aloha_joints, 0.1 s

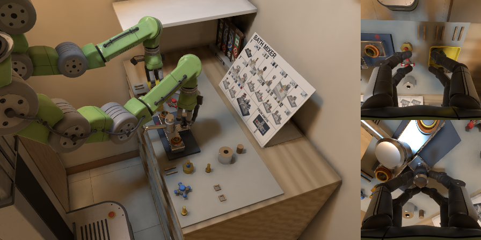R joints -27 31 12 62 132 132 111, 558 41 94, 0 0 -100, 68 73 0, 29, tips 18 -22 146, 18 23 147, -18 7 143, -18 -8 143. L joints 11 -20 82 42 48 -131 -53, 487 275 125, 0 0 -100, 0 100 0, 37, tips 19 26 147, 18 -26 146, -18 -26 147, -18 26 147. Torso joints 841. Base. Camera 280 -682 896, 22 66 -72, 95 -32 0
[0.189, -0.350, 1.423, 0.737, 0.829, -2.280, -0.929, 0.29, 0.019, 0.026, 0.147, 0.018, -0.026, 0.146, -0.018, -0.026, 0.147, -0.018, 0.026, 0.147, -0.463, 0.536, 0.215, 1.075, 2.298, 2.303, 1.942, 0.23, 0.018, -0.022, 0.146, 0.018, 0.023, 0.147, -0.018, 0.007, 0.143, -0.018, -0.008, 0.143, 0.841, 0.000, 0.000, 0.000]

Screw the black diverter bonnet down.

[0.189, -0.350, 1.423, 0.738, 0.829, -2.280, -0.929, 0.30, 0.019, 0.027, 0.146, 0.018, -0.026, 0.146, -0.018, -0.027, 0.146, -0.018, 0.026, 0.146, -0.473, 0.551, 0.238, 1.016, 2.321, 2.266, 1.530, 0.27, 0.018, -0.026, 0.146, 0.018, 0.026, 0.147, -0.018, 0.012, 0.143, -0.018, -0.013, 0.143, 0.841, 0.000, 0.000, 0.000]
